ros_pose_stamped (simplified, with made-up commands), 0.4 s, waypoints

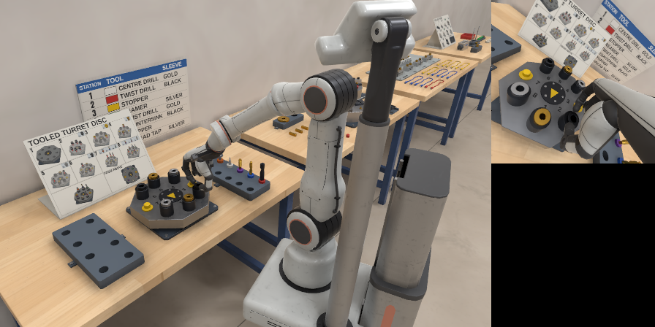R 528 -147 101, -1 -1 -100, 94 -34 -1, 18, tips 28 39 155, 25 94 156, 9 64 89, -15 61 79, -31 59 72. Base. Camera -132 803 855, 39 -78 -50, -89 -45 1
pose: {position: {x: 0.5280, y: -0.1465, z: 0.1015}, orientation: {x: 0.820, y: 0.573, z: -0.006, w: 0.000}}
gripper: {position: 0.0182}
thumb: {thumb_x: 0.0278, thumb_y: 0.0392, thumb_z: 0.1548}
index: {index_x: 0.0255, index_y: 0.0939, index_z: 0.1557}
middle: {middle_x: 0.0093, middle_y: 0.0636, middle_z: 0.0888}
ring: {ring_x: -0.0146, ring_y: 0.0609, ring_z: 0.0795}
little: {little_x: -0.0312, little_y: 0.0591, little_z: 0.0719}
base: {forward: 0.0000, left: 0.0000, turn_left: 0.000}

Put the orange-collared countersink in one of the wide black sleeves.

pose: {position: {x: 0.5391, y: -0.1872, z: 0.1237}, orientation: {x: 0.843, y: 0.538, z: 0.008, w: -0.006}}
gripper: {position: 0.0248}
thumb: {thumb_x: 0.0237, thumb_y: 0.0336, thumb_z: 0.1548}
index: {index_x: 0.0239, index_y: 0.0991, index_z: 0.1567}
middle: {middle_x: 0.0093, middle_y: 0.0616, middle_z: 0.1033}
ring: {ring_x: -0.0146, ring_y: 0.0578, ring_z: 0.0875}
little: {little_x: -0.0296, little_y: 0.0551, little_z: 0.0811}
base: {forward: -0.0001, left: -0.0002, turn_left: 0.000}
